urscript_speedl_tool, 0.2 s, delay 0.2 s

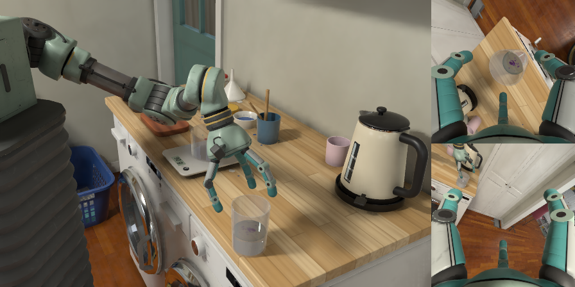R -391 232 370, 97 17 19, 22 -16 -96, 142, tips 0 -82 147, 71 41 147, -71 41 147. L 68 483 723, 36 88 -31, -90 24 -37, 115, tips 0 66 146, 56 -33 147, -56 -32 147. Camera 624, 0 45 89, 100 0 0

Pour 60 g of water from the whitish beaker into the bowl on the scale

speedl(in_tool([0.000, 0.000, 0.000, 0.00, 0.00, 0.00]), a=5) # right
rq_move(0) # right
set_thumb([0.000, 0.000, 0.000]) # right
set_index([0.000, 0.000, 0.000]) # right
set_middle([0.000, 0.000, 0.000]) # right
speedl(in_tool([-0.018, 0.012, 0.086, 0.00, 0.00, 0.00]), a=5) # left
rq_move(80) # left
set_thumb([0.000, -0.031, 0.005]) # left
set_index([-0.042, 0.024, 0.005]) # left
set_middle([0.043, 0.024, 0.005]) # left
